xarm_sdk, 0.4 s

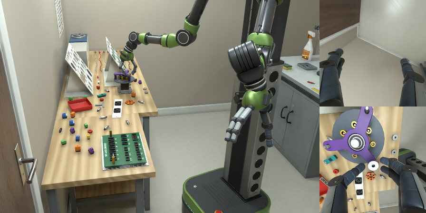R 423 -605 953, -7 2 -100, -96 26 7, 34, tips 0 -26 145, 12 25 147, -12 25 147. L 532 686 1184, 33 34 -88, -94 6 -33, 126, tips 0 75 145, 12 -74 147, -12 -74 147. Base. Camera 1101 1258 1654, -40 -81 -43, -90 44 1
right.set_servo_cartesian([423.1, -604.6, 952.7, 175.7, -0.1, -105.0])
right.set_gripper_position(230)
right.move_thumb(0.0, -26.2, 145.4)
right.move_index(11.5, 24.8, 146.8)
right.move_middle(-11.5, 25.4, 147.0)
left.set_servo_cartesian([531.5, 685.5, 1183.8, -159.2, 20.2, -86.4])
left.set_gripper_position(850)
left.move_thumb(0.0, 75.2, 145.4)
left.move_index(11.5, -74.1, 146.5)
left.move_middle(-11.5, -74.1, 146.5)
base.move(0.0, 0.0, 0.0)

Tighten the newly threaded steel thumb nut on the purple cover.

right.set_servo_cartesian([422.5, -603.6, 952.8, 176.0, 0.2, -66.1])
right.set_gripper_position(231)
right.move_thumb(0.0, -26.7, 145.3)
right.move_index(11.5, 25.8, 146.8)
right.move_middle(-11.5, 25.2, 147.1)
left.set_servo_cartesian([531.6, 685.3, 1183.9, -159.2, 20.2, -86.4])
